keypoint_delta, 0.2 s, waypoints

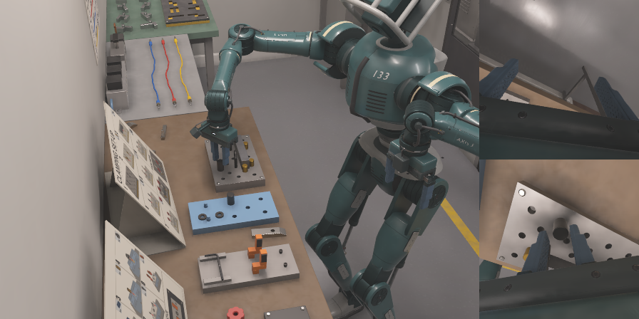R -94 1037 1460, 0 100 0, -77 0 63, 31. L 378 882 1089, 0 100 0, 48 0 -87, 110. Base. Camera 1108, -2 58 81, 100 3 0

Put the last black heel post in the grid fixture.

R500470490505500496495500504 L500501501 B500500500
